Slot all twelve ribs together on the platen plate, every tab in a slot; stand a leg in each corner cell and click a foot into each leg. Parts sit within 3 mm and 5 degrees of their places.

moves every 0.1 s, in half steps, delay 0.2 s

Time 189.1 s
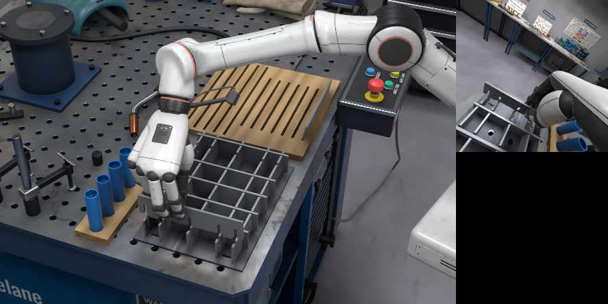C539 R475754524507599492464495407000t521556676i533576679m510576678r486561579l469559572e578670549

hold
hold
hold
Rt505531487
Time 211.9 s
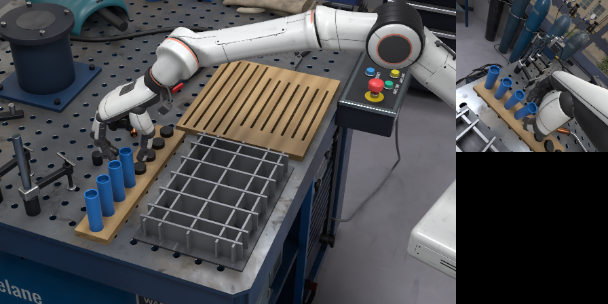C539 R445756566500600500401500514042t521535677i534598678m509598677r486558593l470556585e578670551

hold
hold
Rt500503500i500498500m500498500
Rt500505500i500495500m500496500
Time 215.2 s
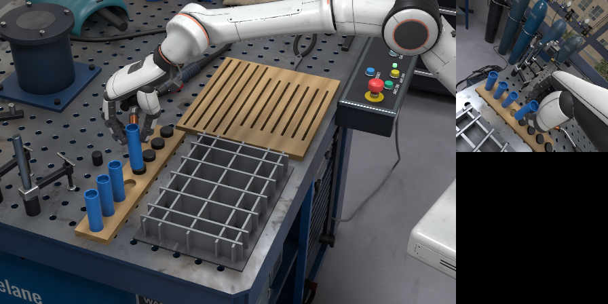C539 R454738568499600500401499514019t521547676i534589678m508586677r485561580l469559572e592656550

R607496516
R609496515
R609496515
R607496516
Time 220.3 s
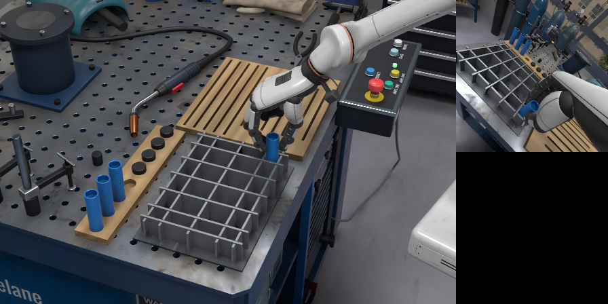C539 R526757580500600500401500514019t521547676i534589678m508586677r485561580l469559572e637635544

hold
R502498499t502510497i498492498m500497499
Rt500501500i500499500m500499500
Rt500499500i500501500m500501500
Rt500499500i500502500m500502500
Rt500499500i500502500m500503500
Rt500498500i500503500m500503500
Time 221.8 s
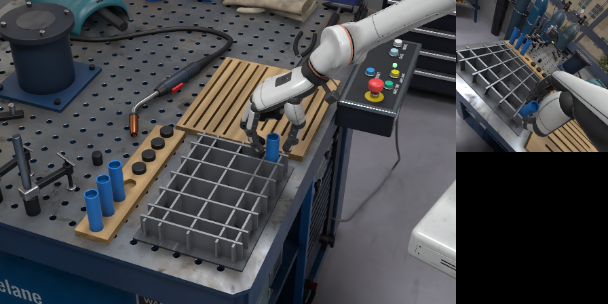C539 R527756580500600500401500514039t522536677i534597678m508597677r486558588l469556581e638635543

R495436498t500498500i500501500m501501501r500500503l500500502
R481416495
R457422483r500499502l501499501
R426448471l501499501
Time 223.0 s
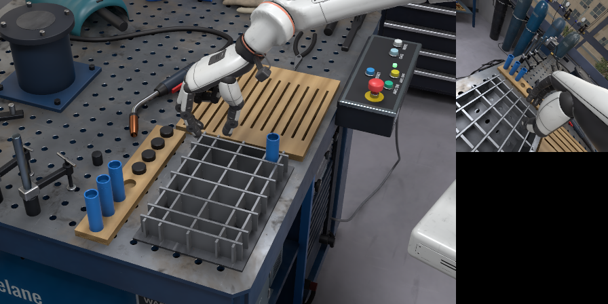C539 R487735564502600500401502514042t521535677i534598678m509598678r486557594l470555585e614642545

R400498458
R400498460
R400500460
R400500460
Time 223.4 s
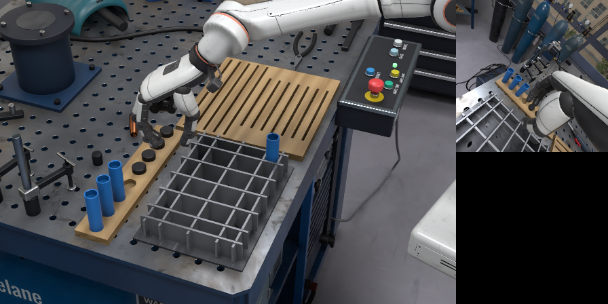C539 R464735555502600500401502514042t521535677i534598678m509598678r486557594l470555585e596652544

R409504465
R420512467
R433520473
R457526483
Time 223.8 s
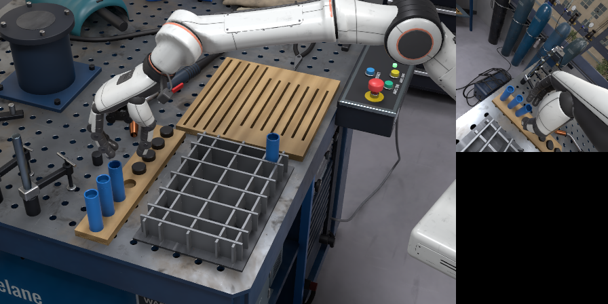C539 R444736547502600500401502514042t521535677i534598678m509598678r486557594l470555585e578670542

R480532493
R496526500
R502518499
R502510499
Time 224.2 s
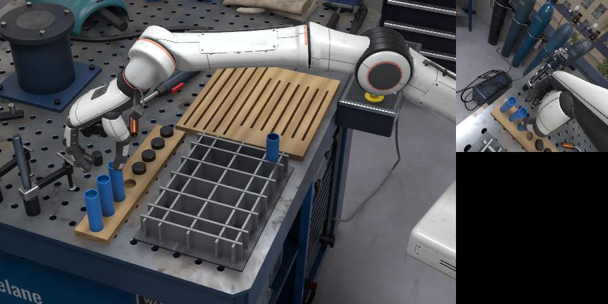C539 R435742543501600500401501514042t521535677i534598678m509598678r486557594l470555585e572678541

R503504501
hold
R504498500
hold
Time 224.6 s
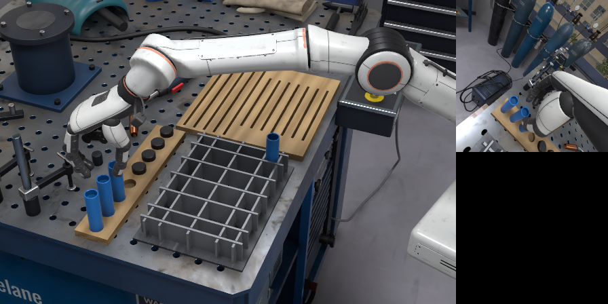C539 R435744543500600500401500514042t521535677i534598678m509598678r486557594l470555585e572678541

hold
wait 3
R504496500
hold
hold
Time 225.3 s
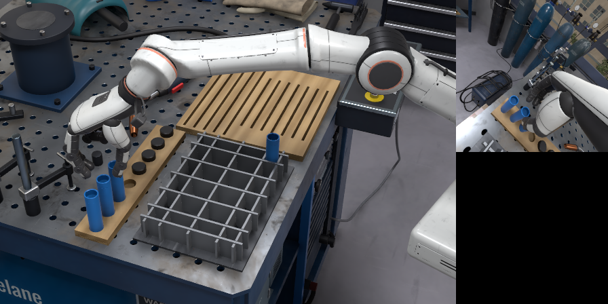C539 R435744543500600500401500514042t521535677i534598678m509598678r486557594l470555585e572677541

hold
R504514500
R506532500
R506546500
R504544500
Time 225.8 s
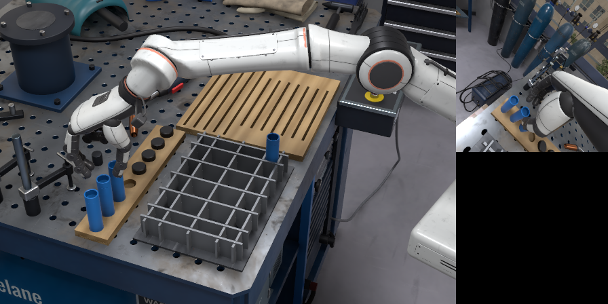C539 R435746543500600500401500514042t521535677i534598678m509598678r486557594l470555585e573677541

R504536500
R503522501
R503508501
hold
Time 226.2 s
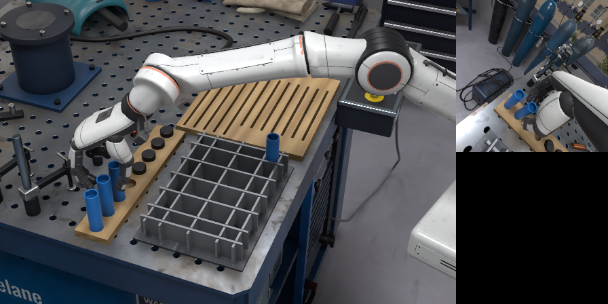C539 R436756543500600500401500514042t521535677i534598678m509598678r486557594l470555585e572678541

hold
Rt500504500i499496500m500496500
Rt500506500i499493500m500494500
Rm500494500
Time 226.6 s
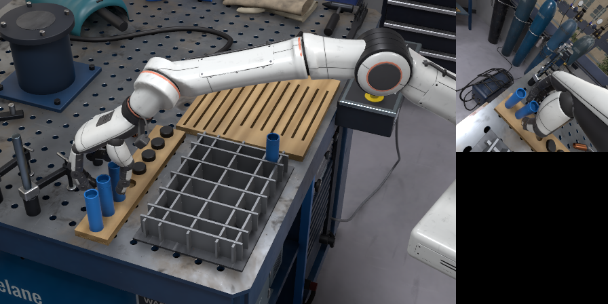C539 R436756543500600500401500514041t521535677i534597678m509597678r486557594l470555585e572678541

Rt500505500i500493500m500494500
Rt500505500i500493500m500494500
Ri500493500m500494500
Rt500500499i500498499m500494499
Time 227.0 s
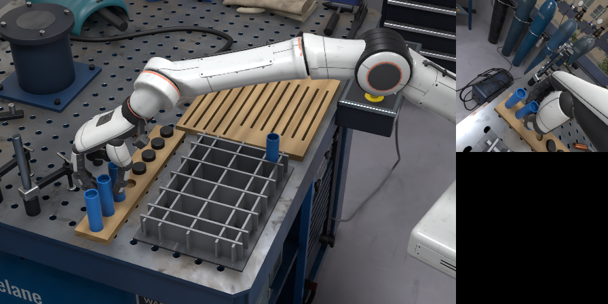C539 R436756543500600500401500514026t522542677i534589679m509589678r486557594l470555585e572678541

Rm500494500
Rt500508498i500494498m499497498
Rt501517497i499491498m499496498r500500496l500501497
Rt501520496i499490498m499495497l501501496
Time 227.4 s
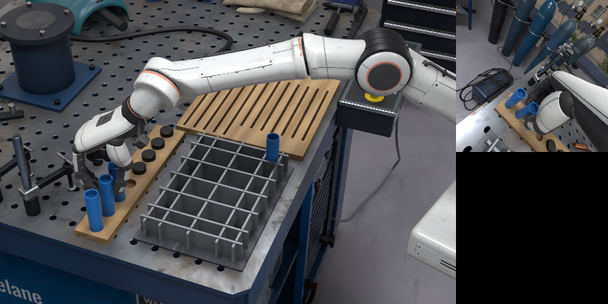C539 R436756543500600500401500514023t522541676i534587678m509584679r486557594l470555585e572678541

Ri498489497m500494497r500500496
Rr500500496l501501496
Ri497488496r500500496
Rr500501496l501501497
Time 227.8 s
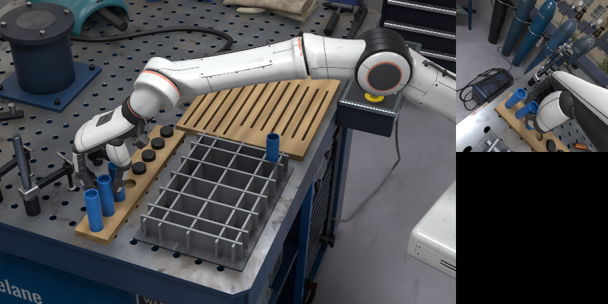C539 R436756543500600500401500514020t521544677i535587679m509584678r486557589l470556580e572678541

Rr500501496l500501497
R503492501
R503486501r500501496l500501497
R503476501t503517495i498488496r500501496l500501497
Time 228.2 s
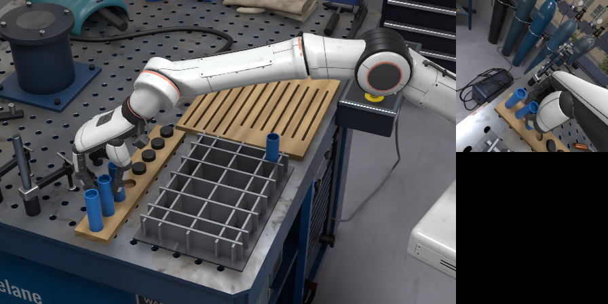C539 R436756543500600500401500514020t521544677i534587679m509584677r486558584l470558576e572678541

R504464499t503519494i498487496m500493497l500501497
R506446498t504522493i497485495m500492496r499502498l500501498
R513432495t504523493m500491496
R538428487r499502499
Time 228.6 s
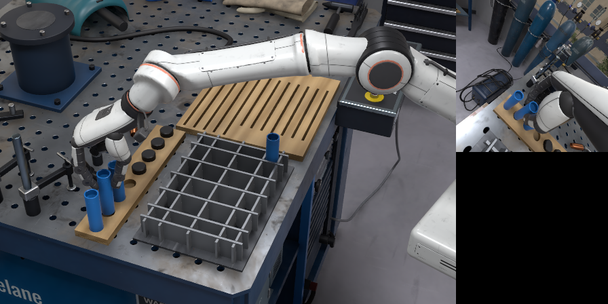C539 R436750543500600500401500514020t521545677i535586679m509584677r486559580l469559573e573677541

R564440477
R584462469
R594484465
R599494463
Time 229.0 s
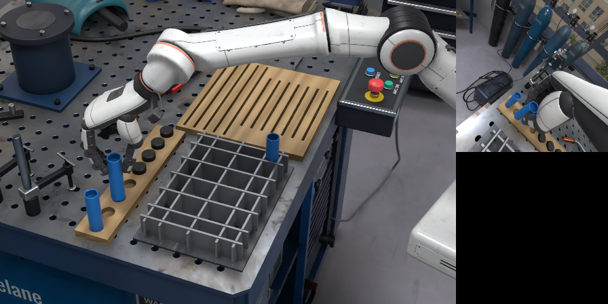C539 R447738539499600500401499514019t521545677i534586679m509584677r485561580l469559572e585662539

R601494462
R603494462
R599496463
R599496463
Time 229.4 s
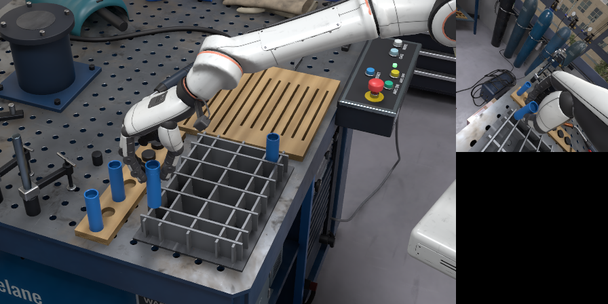C539 R469737531498600500401498514019t521545677i534586679m509584677r485561580l469559572e603647537

R601496462500500496500
R599494463
R592496466
R575500473
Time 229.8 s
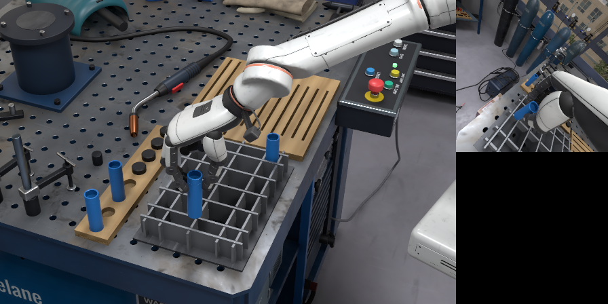C539 R490737523498600500401498515019t521545677i534586679m509584677r485561580l469559572e621639535

R554506479
R530510488
R513512495
R504510500
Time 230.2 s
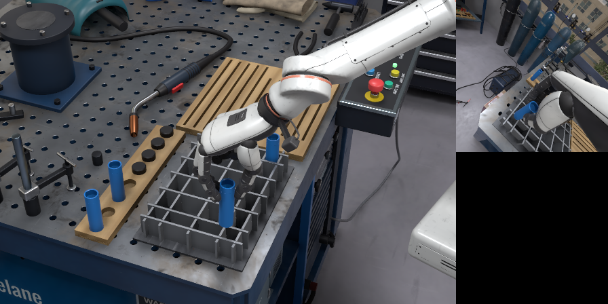C539 R502738518499600500401499514019t521545677i534586679m509584677r485561580l469559572e631636535

R503506501
R503502501
R503500501
R503500501
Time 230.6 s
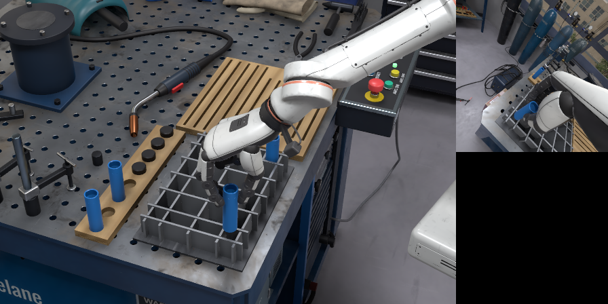C539 R502740518500600500401500514019t521545677i534586679m509584677r485561580l469559572e630637535

Rt504523493i497484495m499492497
hold
hold
hold
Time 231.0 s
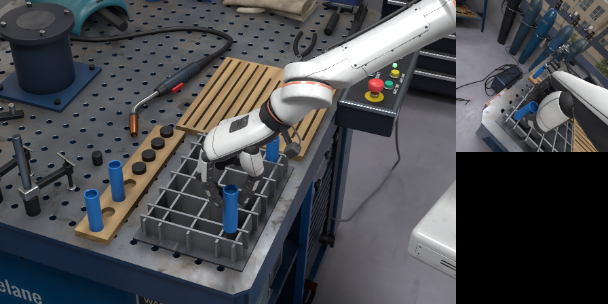C539 R502741518500600500401500514019t521545677i535586679m509584678r485561580l469559572e630637535

hold
R500498500
hold
hold
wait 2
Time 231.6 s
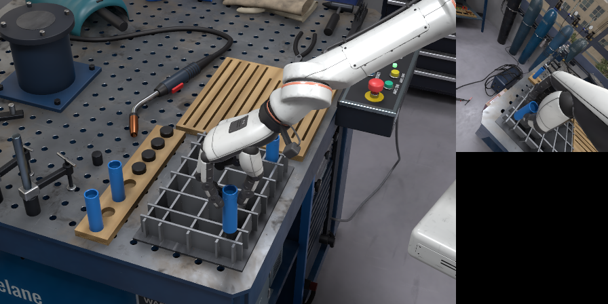C539 R502741518500600500401500514019t521545677i535586679m508584678r485561580l469559572e629637535

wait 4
R504500500
R504504500t505523493i496483494m500493497
R504506499
R502510499
R503512501
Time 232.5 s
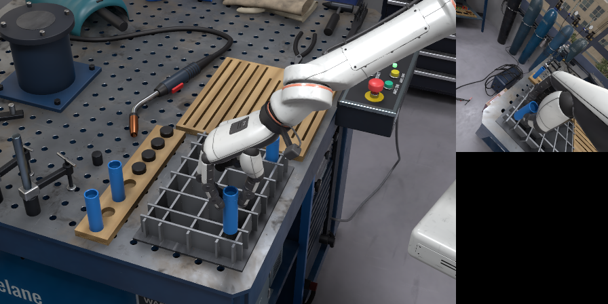C539 R502742518500600500401500514019t521545677i534587679m509584677r485561580l469559572e629637535

R503512501
R503512501
R503518501
R503524501
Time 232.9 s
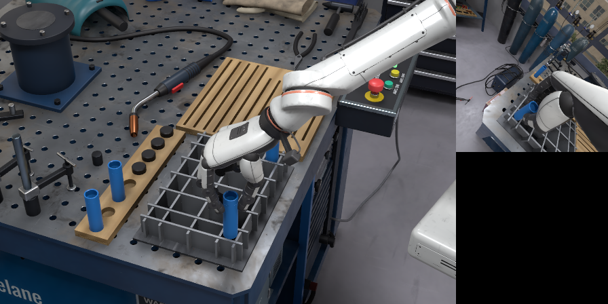C539 R502745517500600500401500514019t521545677i534587679m509584677r485561580l469559572e628637535

R503528501
R503528501
R503526501
R503520501
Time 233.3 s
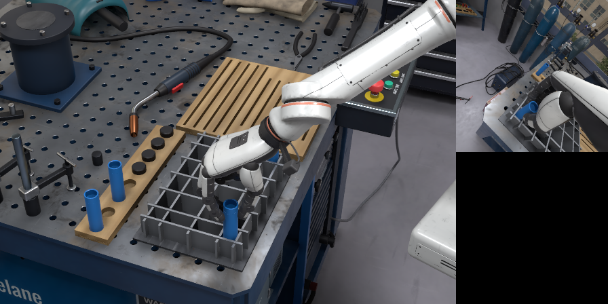C539 R502752517500600500401500514019t521545677i534587679m509584677r485561580l469559572e625638534

R503516501
R503510501
R503504501
hold
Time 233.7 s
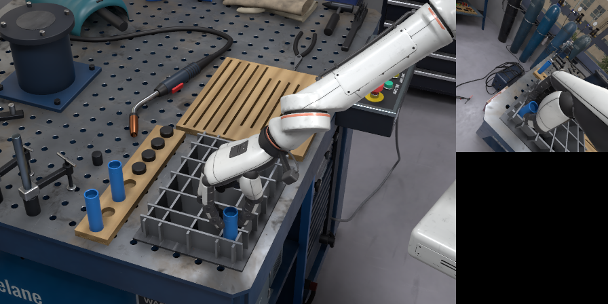C539 R502756518500600500401500514019t521545677i534587679m509584677r485561580l469559572e623638534

hold
R503498501t503517495i497487496m500495498
Rt501506499i499495499m500498500
Rt500499500i500501500m500501500
Rt500499500i500501500m500501500
Rt500498500i500502500m500502500
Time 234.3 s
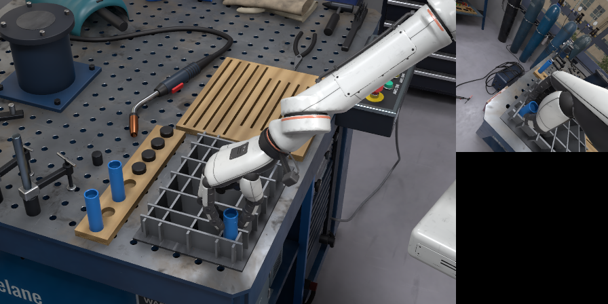C539 R502756518500600500401500514021t521543677i534588679m509585678r485561580l469559572e623638534

Rt500498500i500502500m500502500
Rt500495499i500506499m500507499r500499502l500499502
Rt500493500i500509499m500512500r500500505l500500504
Rt500495500i500506499m500510500r500498505l500498505
Rt500498500m500505500r500498509l501497508
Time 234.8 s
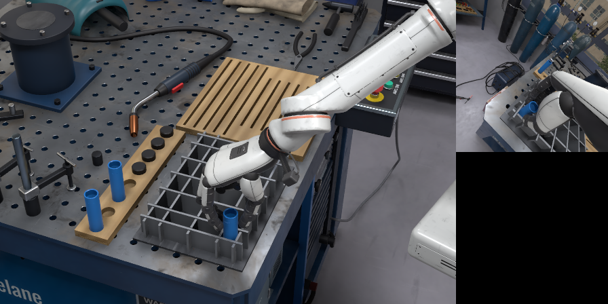C539 R502756518500600500401500514030t521539676i534592679m509590677r486560581l468559573e623638534

R503496501
R503486501m500499500r500499507l501500504
R502474499r500500503l501500502
R502460499r500500502l501500502
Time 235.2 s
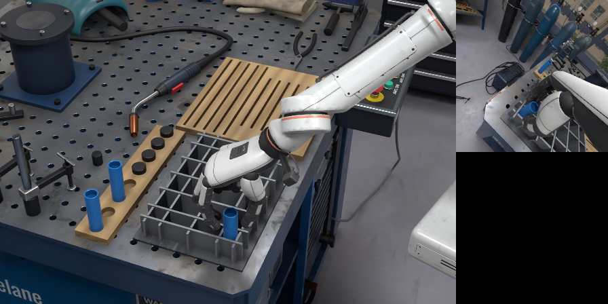C539 R503756518500600500401500514040t521536676i534597678m509597677r486558590l469556582e623638534

R501448502t500499500i499501500m500501500r500499502
R487428505l501499502
R469416508
R441434513
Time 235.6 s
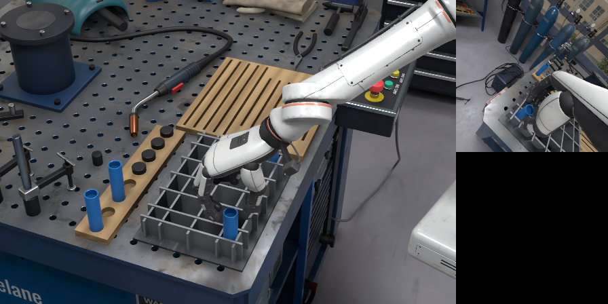C539 R502746518500600500401500514040t521536676i534597678m509597678r486557593l470556584e627637535

R412462517
R397486523
R396496524
R396498524
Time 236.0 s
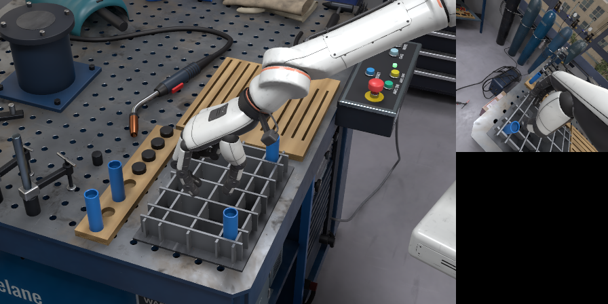C539 R487734520501600500401501514041t521535676i533598678m509598678r486557594l470555585e615641534

R397500523
R397500523
R396500524
R403500521
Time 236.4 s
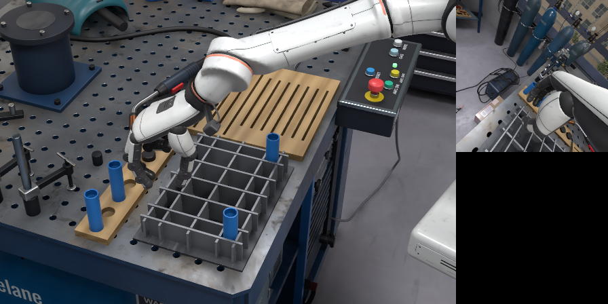C539 R464734525502600500401502514041t521535676i533598678m509598678r486557594l470555585e595652535

R413500519
R423502517
R439508515
R449514512
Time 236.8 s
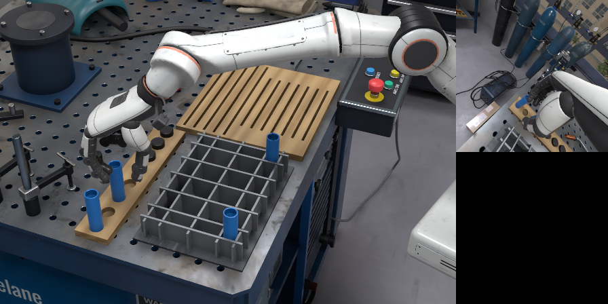C539 R443734529502600500401502514041t521535676i533598678m509598678r486557594l470555585e577670536

R454516509
R471526507
R487530505
R499522503
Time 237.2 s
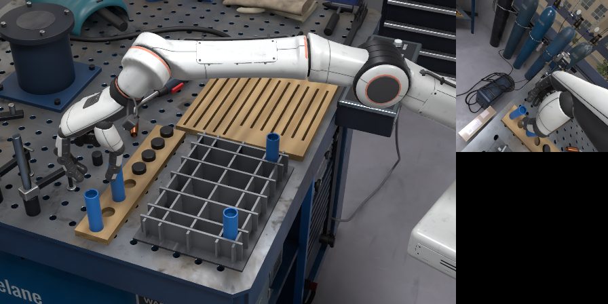C539 R432738531501600500401501514041t521535676i533598678m509598678r486557594l470555585e568687536

R503514501
R503508501
hold
R503500501
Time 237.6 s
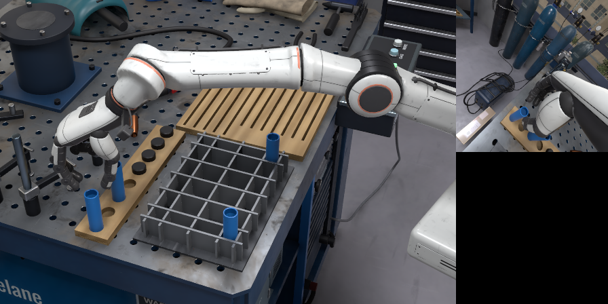C539 R431743532501600500401501514041t521535676i533598678m509598678r486557594l470555585e568687536

hold
hold
hold
hold
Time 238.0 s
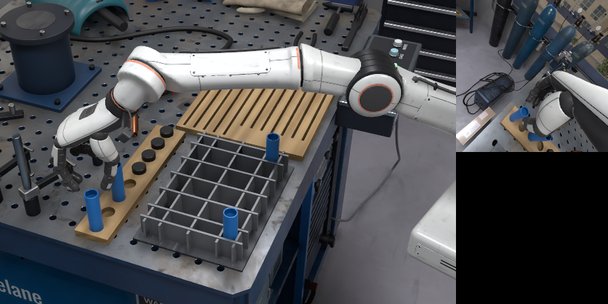C539 R431744532500600500401500514041t521535676i533598678m509598678r486557594l470555585e568687536

hold
R506496498
hold
R504496500
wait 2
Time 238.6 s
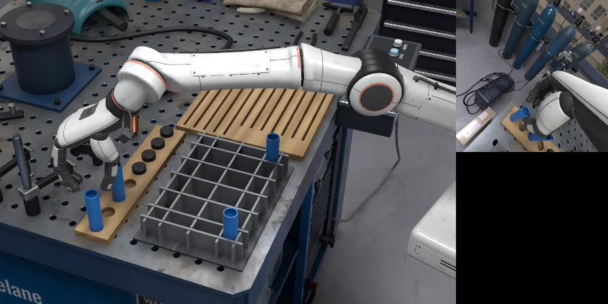C539 R431743532500600500401500514041t521535676i533598678m509598678r486557594l470555585e568686536

R504500500
R504508500
R504520500
R504534500
R504540500
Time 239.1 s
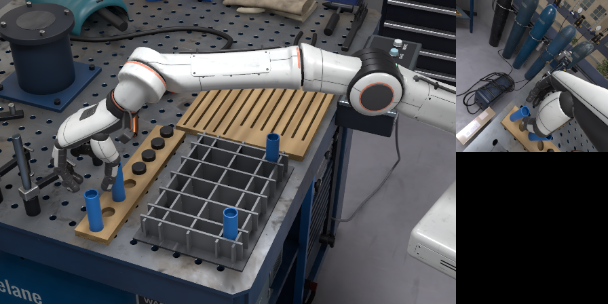C539 R431745532500600500401500515041t521535676i533598678m509598678r486557594l470555585e568686536

R502538499
R502528499
R504520500
R504510500
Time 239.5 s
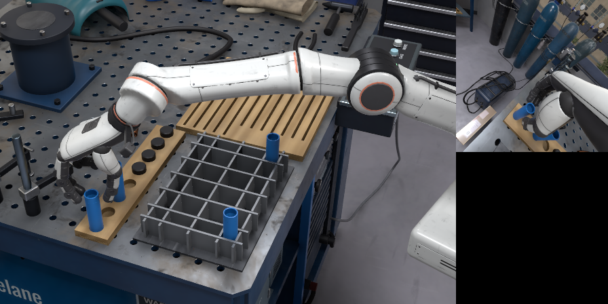C539 R431754532501600500401501514041t521535676i533598678m509598678r486557594l470555585e568686536

R504504500
R503500501
hold
Rt500502500i500497500m500498500
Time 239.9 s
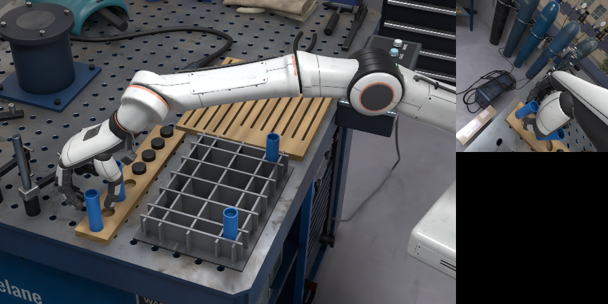C539 R431756532500600500401500514041t521535676i533598678m509598678r486557594l470555585e568686536

Rt500505500i500495500m500495500
hold
Rt500504500i500495500m500495500
Rt500503500i500495500m500495500
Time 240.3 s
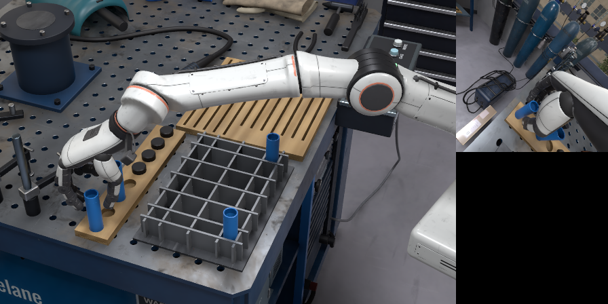C539 R431756532500600500401500514035t521538676i533594678m509595678r486557594l470555585e568686536

Rt500503500i500495500
Rt500504500i500494500m500495500
Rt500504500i500498500m500495500
Rt500499500i500500499
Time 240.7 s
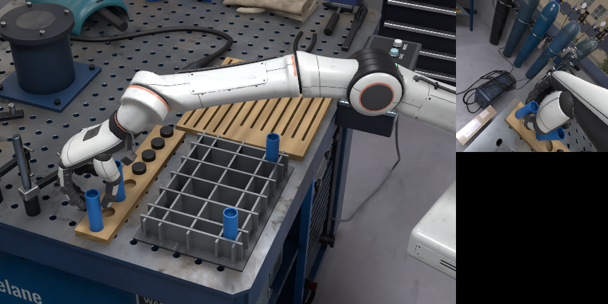C539 R431756532500600500401500514026t521542676i533589678m509589678r486557594l470555585e568686536

Ri500500499m500495500
Rt501505499i500495499m500499499r500500499l500500499
Rt501515497i499491499m500496498r500500496l500501497
Rt502519495i499490498m500496497l501500496
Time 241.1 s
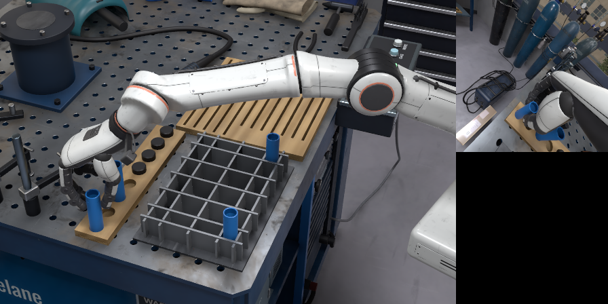C539 R431756532500600500401500514024t521541677i534589678m509584678r486557594l470555585e568686536

Rr500500496l501501496
Ri498489497m500494498r500500496l501501496
Ri498488497r500500496
Rt502516496i498488496r500501496l501501497
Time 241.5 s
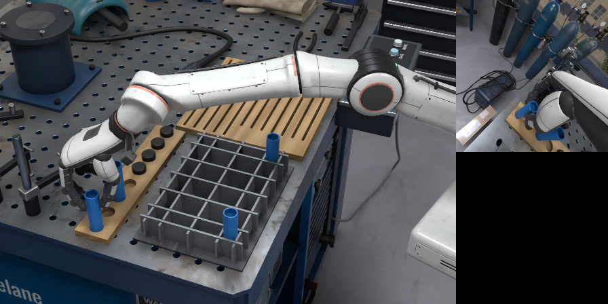C539 R431756532500600500401500514020t521545676i535588679m509584677r486557590l470556580e568686536

Rt502517495m500494497r500501496l500501497
R504492500t502518495i497488496r500501496l500501497
R504488500m500494497r500501496l500501497
R504478500t503520494i497487496m499493497r500501496l500501497
